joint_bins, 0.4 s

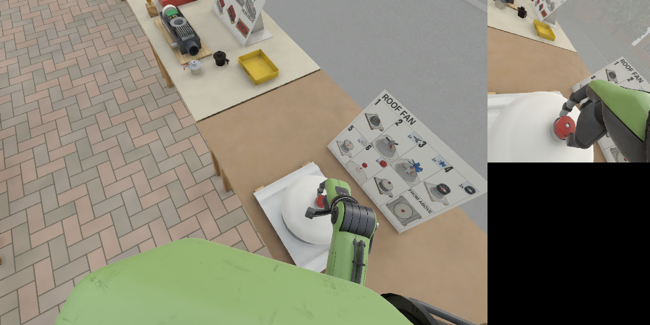R joints -17 0 120 -67 1, 389 -157 195, 0 0 -100, 100 -1 0, 9, tips 1 31 124, 29 65 126, 6 44 70, -10 41 62. Torso joints 922. Base. Camera 112 16 878, 44 12 -89, 26 -96 0

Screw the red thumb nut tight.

128 128 128 128 128 0 133 128 127 123 129 128 128 128 128 128 128 128 128 128 128 128
